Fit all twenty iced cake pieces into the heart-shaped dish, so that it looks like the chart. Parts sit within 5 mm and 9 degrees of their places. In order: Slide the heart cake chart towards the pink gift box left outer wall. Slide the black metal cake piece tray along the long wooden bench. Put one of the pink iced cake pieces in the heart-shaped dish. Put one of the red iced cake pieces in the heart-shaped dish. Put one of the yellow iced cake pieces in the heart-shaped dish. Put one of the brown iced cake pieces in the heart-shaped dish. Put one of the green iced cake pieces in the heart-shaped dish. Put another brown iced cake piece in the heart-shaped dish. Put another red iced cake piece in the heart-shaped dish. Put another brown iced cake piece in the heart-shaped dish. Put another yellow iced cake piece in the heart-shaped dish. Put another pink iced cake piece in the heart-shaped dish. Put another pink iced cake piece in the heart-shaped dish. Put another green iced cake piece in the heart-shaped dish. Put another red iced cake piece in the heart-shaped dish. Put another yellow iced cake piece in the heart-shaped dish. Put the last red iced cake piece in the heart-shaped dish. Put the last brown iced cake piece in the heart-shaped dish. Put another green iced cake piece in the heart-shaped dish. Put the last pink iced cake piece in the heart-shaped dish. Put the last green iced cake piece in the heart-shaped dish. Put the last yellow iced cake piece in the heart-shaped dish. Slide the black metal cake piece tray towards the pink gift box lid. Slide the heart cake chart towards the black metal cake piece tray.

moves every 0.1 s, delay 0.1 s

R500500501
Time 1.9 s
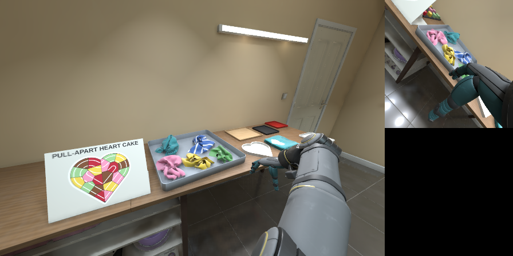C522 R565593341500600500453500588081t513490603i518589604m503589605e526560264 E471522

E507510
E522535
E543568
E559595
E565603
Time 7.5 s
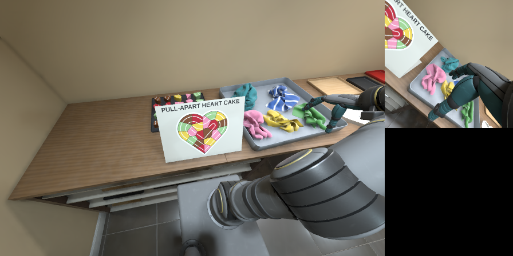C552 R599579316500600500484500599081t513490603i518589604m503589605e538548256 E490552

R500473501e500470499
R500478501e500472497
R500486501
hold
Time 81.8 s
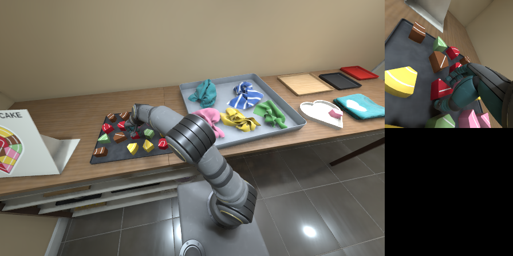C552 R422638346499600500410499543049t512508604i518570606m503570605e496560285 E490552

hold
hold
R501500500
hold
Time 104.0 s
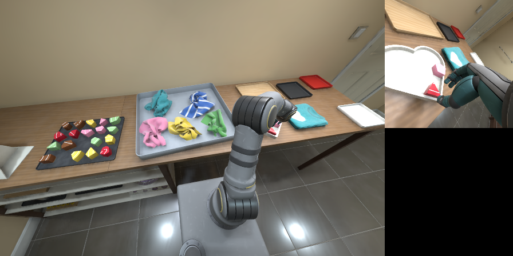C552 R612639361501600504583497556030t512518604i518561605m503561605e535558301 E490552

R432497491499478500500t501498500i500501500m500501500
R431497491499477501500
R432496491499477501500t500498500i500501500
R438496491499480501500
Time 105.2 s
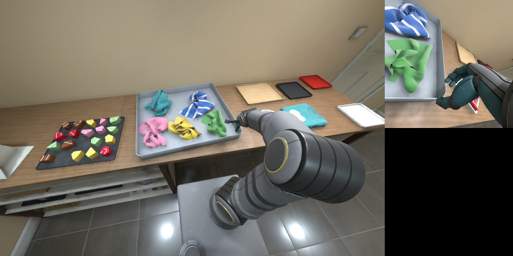C552 R556636354499600501534499594036t513515604i518564605m503564605e538546263 E490552

R431495491499477500500m500501500
R431496491499477500500t500498500i500502500m500501500
R431496490499477500500i500501500m500501500
R431496490499478500500i500501500m500501500
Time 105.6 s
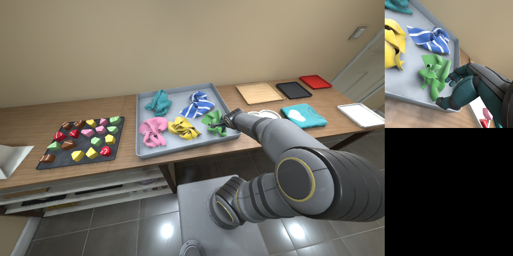C552 R535634351500600501510499599038t512514604i518565605m503565605e541547258 E490552

R431496490499478501500
R430495491499478501500t500499500i500501500m500501500
R430495491500477501500
R429496491500477501500t500498500i500502500m500502500e494499516
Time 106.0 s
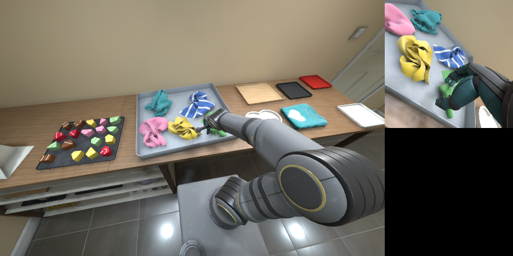C552 R514633348500600500487500599040t512513604i518566605m503566605e541547259 E490552

R429496491500477501500m500501500e491499518
R430496490500477501500m500501500
R431496490500478500500
R432496489500478500500t500499500i500501500m500501500
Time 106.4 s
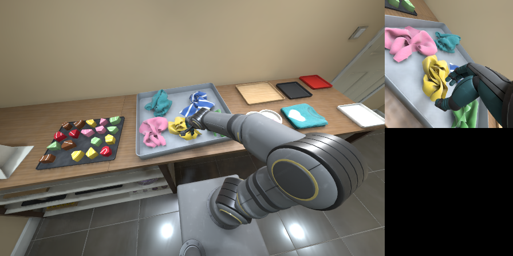C552 R492632346500600500463500593043t512511604i518567605m503567605e539546264 E490552

R431496490500478500500
R431496490500477501500t500499500i500501500m500501500
R431496491500477501500m500501500
R431496491500477501500t500499500i500501500m500502500
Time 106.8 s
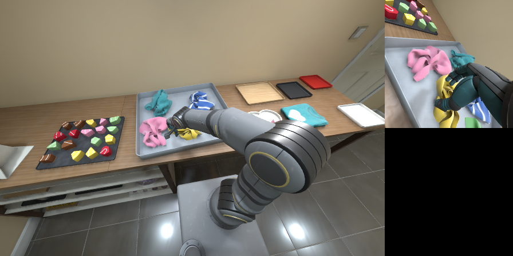C552 R471631343501600500443501582045t512511604i518568605m503568605e530546269 E490552

R431496491500477501500m500501500
R431496491500477501500t500499500i500501500m500501500
R431496491500478501500t500499500i500501500
R431496491500478501500t500498500i500501500m500501500
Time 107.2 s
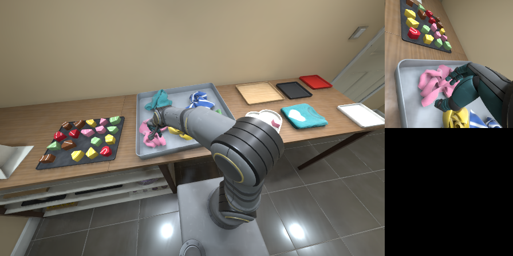C552 R450629340501600500425501566047t512510604i518569605m503569605e516548272 E490552

R432496491500478501500i500501500
R432496491499477501500i500501500m500501500e459521515
R436496492499479501500e461523515
R442497493499481501500e463524515
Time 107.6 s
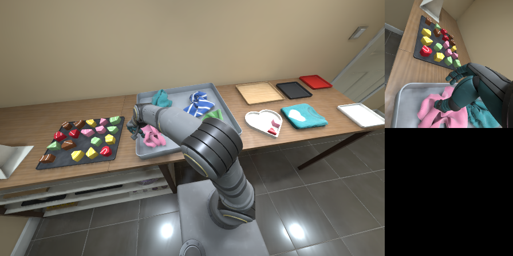C552 R428628337501600500412501547049t512508604i518570605m503570605e504553276 E490552

R454497495500485501500
R467498497500489501500
R481498499500493501500
hold
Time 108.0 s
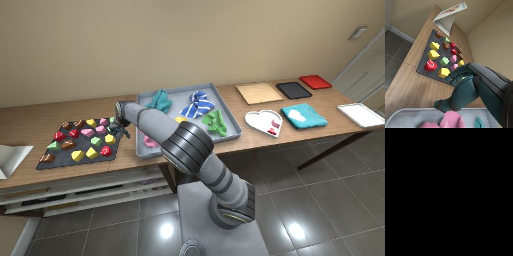C552 R412628335501600499405501530050t512508604i518570605m503570605e494560280 E490552

hold
hold
hold
hold
hold
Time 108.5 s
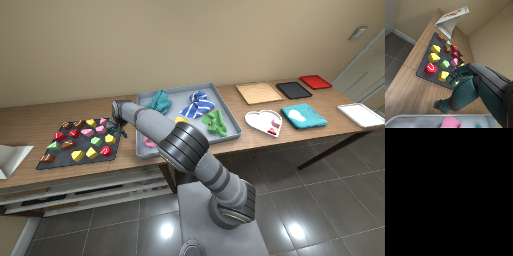C552 R410627335500600499404500527050t512508604i518570605m503570605e492561281 E490552

hold
R502499501
hold
hold
R501499501
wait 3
B500505500
B501514500
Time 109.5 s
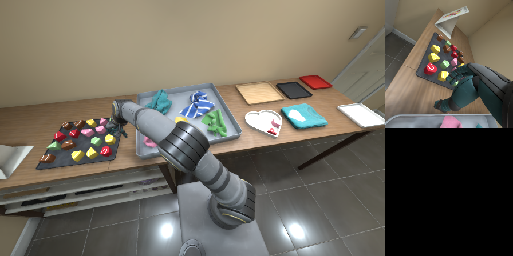C552 R410627335500600499404500527050t512508604i518570605m503570605e492561281 E490552

B502527500
B503540500
B503551499
B503559499
